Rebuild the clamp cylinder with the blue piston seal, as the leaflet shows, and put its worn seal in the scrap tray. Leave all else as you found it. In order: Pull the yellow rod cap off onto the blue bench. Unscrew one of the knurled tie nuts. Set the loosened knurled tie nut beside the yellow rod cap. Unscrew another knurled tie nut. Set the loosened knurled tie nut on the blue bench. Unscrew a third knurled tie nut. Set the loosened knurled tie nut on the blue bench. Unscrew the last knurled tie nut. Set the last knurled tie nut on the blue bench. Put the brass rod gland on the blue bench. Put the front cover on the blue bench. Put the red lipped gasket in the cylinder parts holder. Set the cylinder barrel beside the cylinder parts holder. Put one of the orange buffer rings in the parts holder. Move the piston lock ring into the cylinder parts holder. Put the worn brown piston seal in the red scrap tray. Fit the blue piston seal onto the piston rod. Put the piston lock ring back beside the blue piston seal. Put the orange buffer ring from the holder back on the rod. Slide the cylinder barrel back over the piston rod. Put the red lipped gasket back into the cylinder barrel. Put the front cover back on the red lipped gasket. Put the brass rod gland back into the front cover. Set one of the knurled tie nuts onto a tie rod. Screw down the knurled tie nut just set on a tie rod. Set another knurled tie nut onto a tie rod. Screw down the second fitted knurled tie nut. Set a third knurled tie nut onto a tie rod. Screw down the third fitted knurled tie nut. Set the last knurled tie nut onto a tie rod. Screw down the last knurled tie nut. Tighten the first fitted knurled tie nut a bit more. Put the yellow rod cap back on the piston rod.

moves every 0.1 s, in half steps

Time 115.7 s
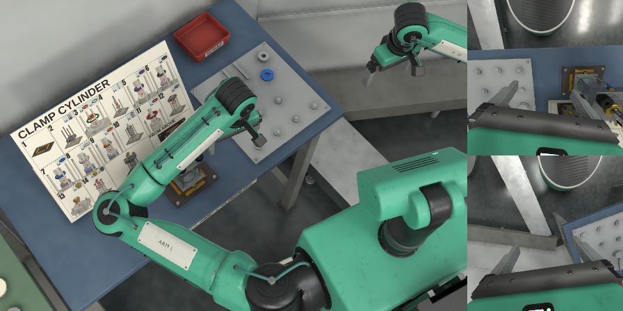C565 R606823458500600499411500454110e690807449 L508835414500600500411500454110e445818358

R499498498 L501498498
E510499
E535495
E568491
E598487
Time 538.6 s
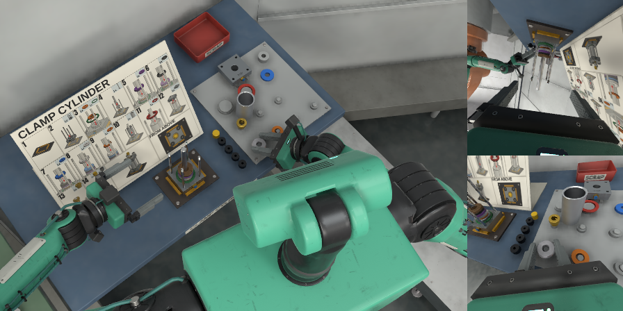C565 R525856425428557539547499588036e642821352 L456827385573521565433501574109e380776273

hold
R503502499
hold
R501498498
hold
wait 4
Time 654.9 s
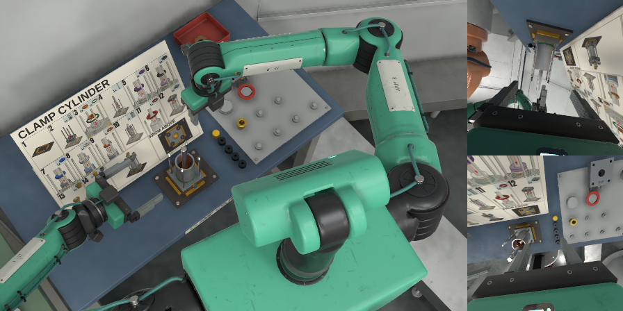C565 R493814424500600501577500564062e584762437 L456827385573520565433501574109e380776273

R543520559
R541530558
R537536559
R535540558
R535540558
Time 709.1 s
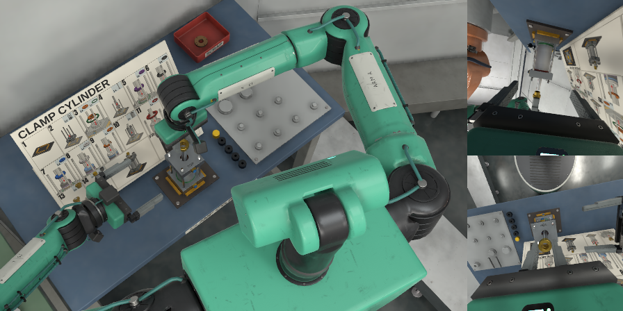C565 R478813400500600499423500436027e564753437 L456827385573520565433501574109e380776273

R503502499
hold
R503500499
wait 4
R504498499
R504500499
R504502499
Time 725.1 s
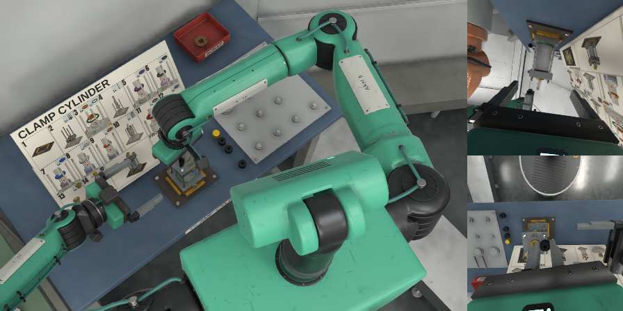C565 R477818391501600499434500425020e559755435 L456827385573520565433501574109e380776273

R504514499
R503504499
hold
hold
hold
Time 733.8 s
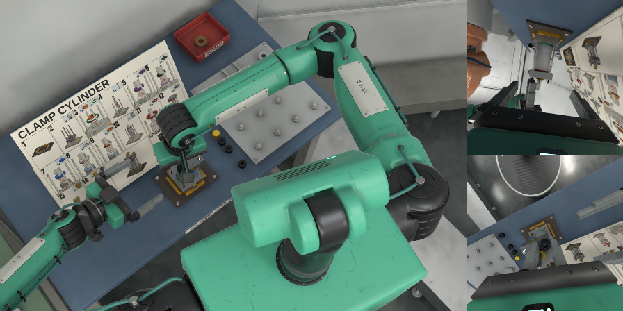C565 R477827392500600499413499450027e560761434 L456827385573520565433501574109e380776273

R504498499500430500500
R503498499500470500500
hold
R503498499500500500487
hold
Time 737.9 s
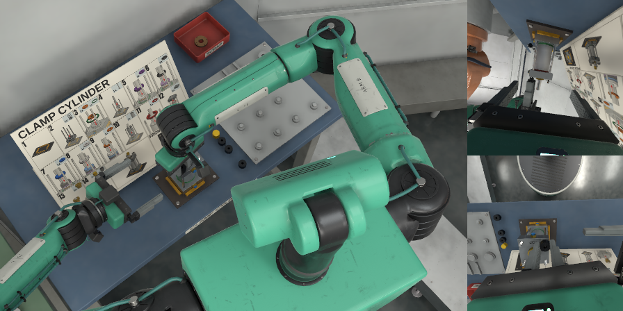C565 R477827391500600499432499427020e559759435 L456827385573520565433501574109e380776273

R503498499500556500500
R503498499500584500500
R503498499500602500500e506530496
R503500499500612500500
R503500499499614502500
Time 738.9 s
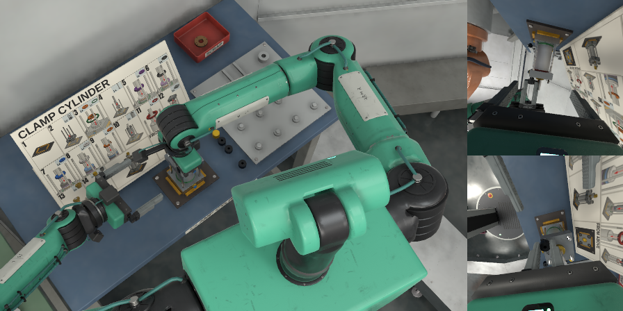C565 R477827391499600500448499585020e561772432 L456827385573521565433501574109e380776273

R503500499500530500500
R503500499500506500500
hold
R503500499500500500515
R503500499500500500507
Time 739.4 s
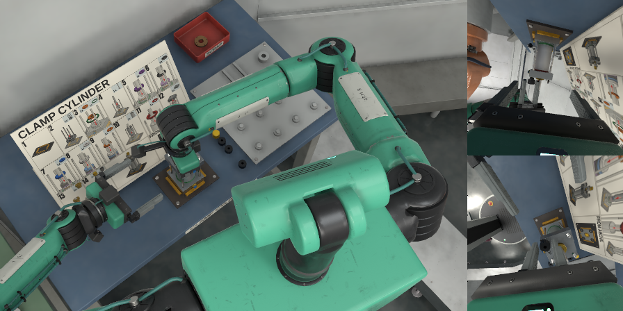C565 R477827391499600500453500588035e561773432 L456827385573520565433501574109e380776273

R503500499500498500500
R502498501499474502500
R502498501499444502500
R503496499502416501500
R503496497502396501500
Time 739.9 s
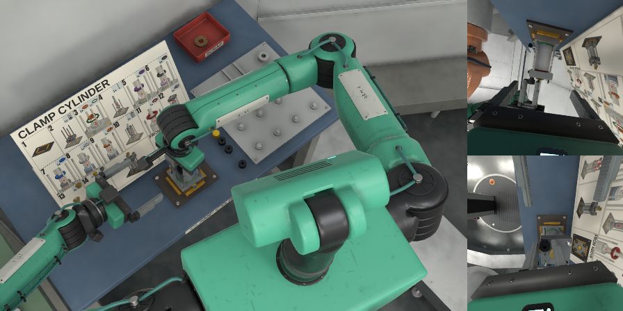C565 R477827391499600500419499558027e561770432 L456827385573520565433501574109e380776273

R503496497500388500500
R504498499500386500500
R504498499500386500500
R504498499500386500500
R503496499500388500500
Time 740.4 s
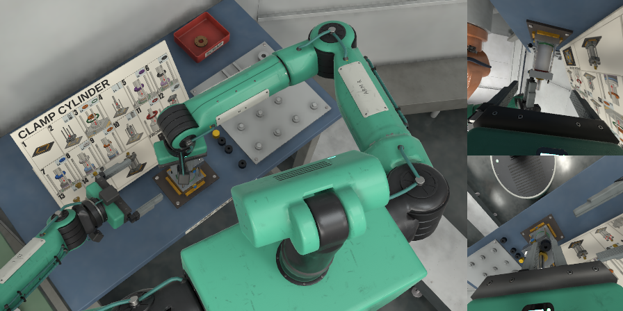C565 R477827391499600499409499460027e560762434 L456827385573520565433501574109e380776273

R503498497500394500500
R503498499502428501500
R503498499500470500500
hold
R503498499500500500487
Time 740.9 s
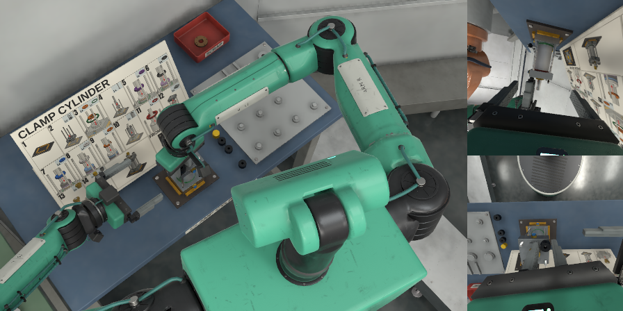C565 R478827391500600499434499425027e559759435 L456827385573520565433501574109e380776273

hold
hold
hold
R503498499500504500500
R503498499500526500492
R502500501500556500500
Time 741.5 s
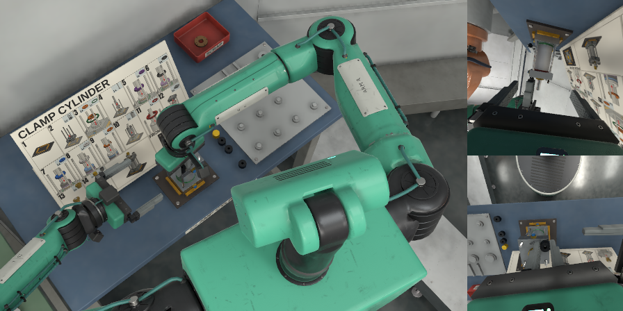C565 R477827391500600499428499430020e559759435 L456827385573520565433501574109e380776273

R503500499500584500500
R503500499500604500500
R502500501500612500500
R502500501500614500500
R502500501500614500500
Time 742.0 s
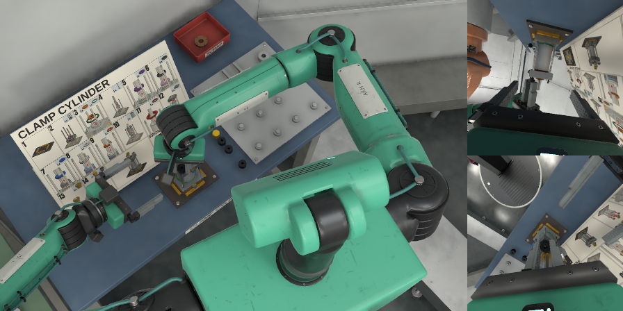C565 R477827391499600499401499514020e560765433 L456827385573520565433501574109e380776273

R502500501500614500500
R502500501500612500500
R502500501500606500514e506534489
R504500501500572500507e504528493
R504500501500530500500e503512497
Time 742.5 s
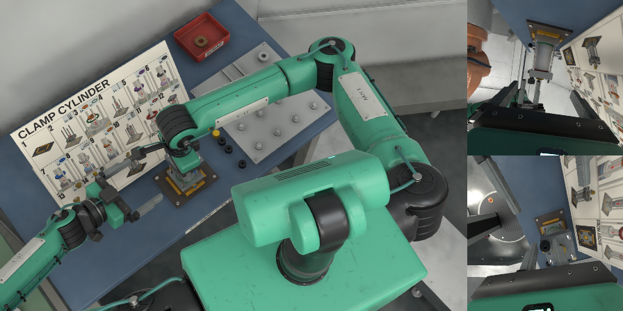C565 R477827391499600500451500587027e561772431 L456827385573520565433501574109e380776273

hold
R501498498499498502500
R503500497500474500500
R503498497502444501500
R503496499502414501500
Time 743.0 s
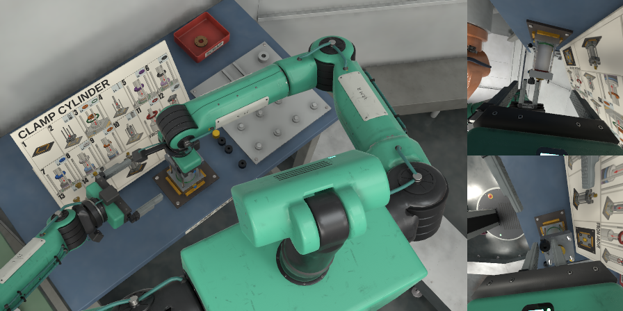C565 R477827391499600500437499578027e561771432 L456827385573520565433501574109e380776273

R503496499500396500500
R503498499500388500500
R502498501500386500500
R503498499500386500500
R503498499500386500500
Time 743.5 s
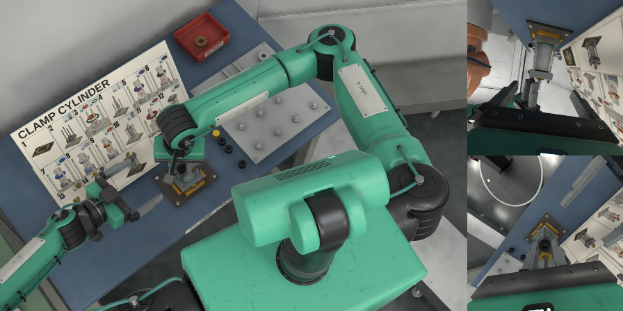C565 R477827391499600500401499489027e560764434 L456827385573520565433501574109e380776273

R503498499500388500500
R503496499500394500500
R503496499500428500500
hold
R503500499500494500500
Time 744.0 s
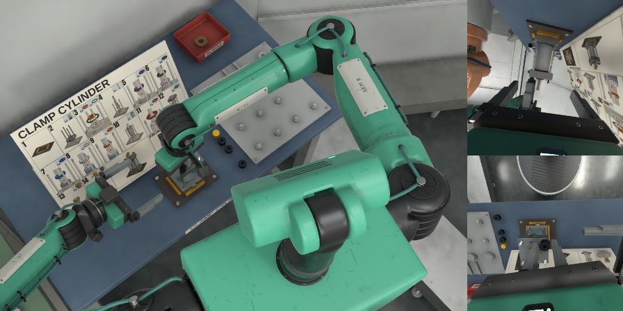C565 R477826391500600499433499426027e559759434 L456827385573520565433501574109e380776273

R502498501500500500487
hold
R504498499
hold
R503498499500502500500
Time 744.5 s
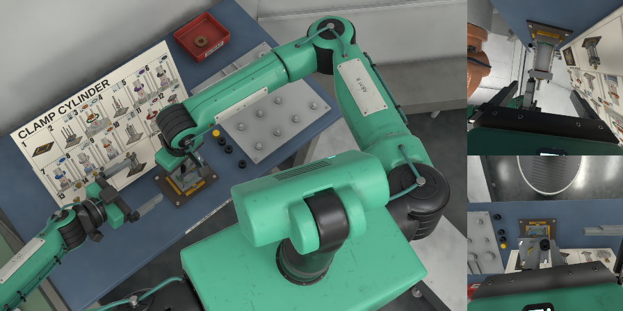C565 R477827391500600499433499426020e559759434 L456827385573520565433501574109e380776273

R504498499500526500492
R504500499500556500500
R504500499500584500500
R504500499500602500500
R504500499500612500500
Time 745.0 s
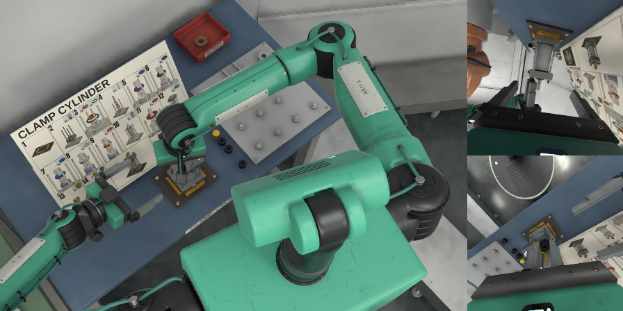C565 R477827391499600499402499482019e560762434 L456827385573520565433501574109e380776273

R504500499500616500500
R504500499500616500500
R504500499500614500500
R504500501500610500500
R504502501499604502500
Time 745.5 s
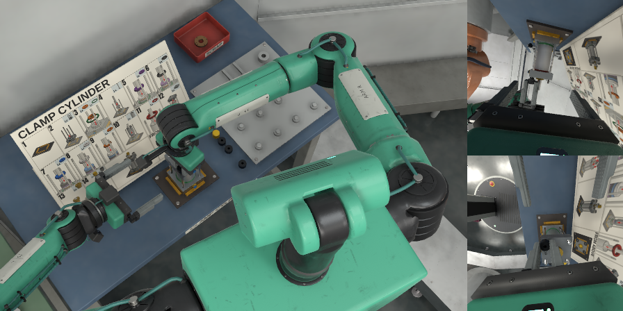C565 R477827392499600500434500575019e561769432 L456827385573520565433501574109e380776273

R502502501500572500500
R502502501500532500500
hold
hold
R503498499500500500500
hold
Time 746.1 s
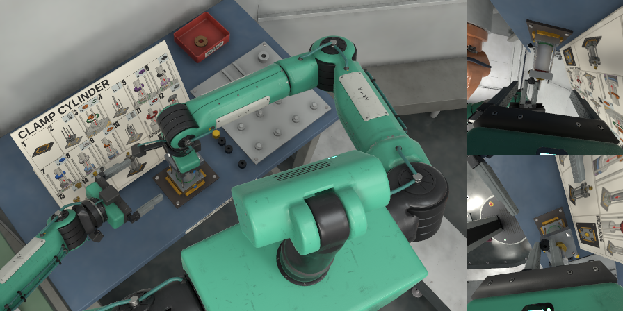C565 R477827392499600500454500589019e562772432 L456827385573520565433501574109e380776273

hold
hold
R503498499500500500515
R503498499500500500508
hold
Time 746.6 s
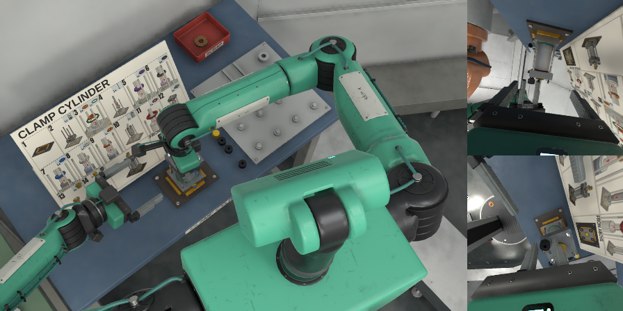C565 R477827391499600500454500589027e562772432 L456827385573520565433501574109e380776273

R502500501500478500500
R502500501502448501500
R501498498502420501500
R501498496500400500500
R503498499500388500500
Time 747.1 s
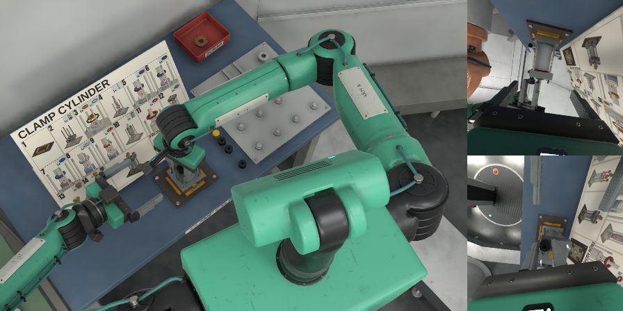C565 R477827391499600500410499544027e560768433 L456827385573520565433501574109e380776273

R503498499500386500500
R504498499500386500500
R503498499500386500500
R502498501500388500500
R503498499500392500500
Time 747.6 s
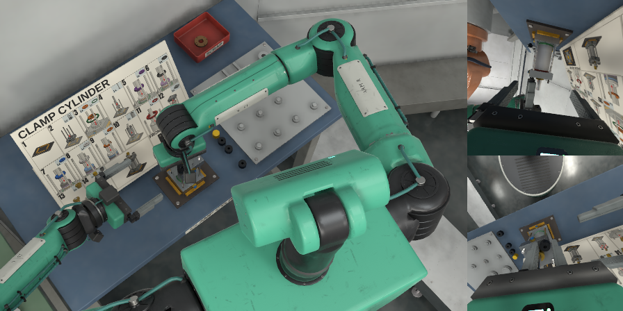C565 R477827391500600499416499445027e559760434 L456827385573520565433501574109e380776273

R504498499500420500500
R503498499500462500500
hold
R503498499500500500490
hold
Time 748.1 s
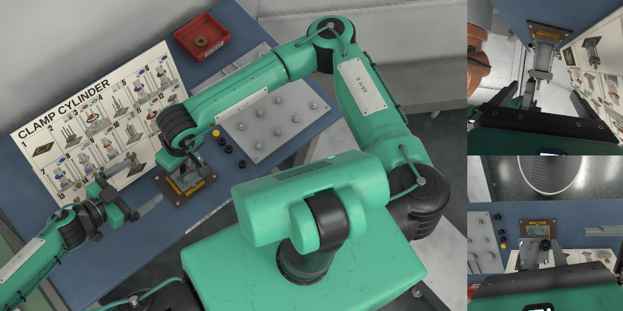C565 R477827391500600499434499425020e559758435 L456827385573520565433501574109e380776273

hold
hold
hold
R503498499500520500497
R504498501500550500497
R504498501500580500497
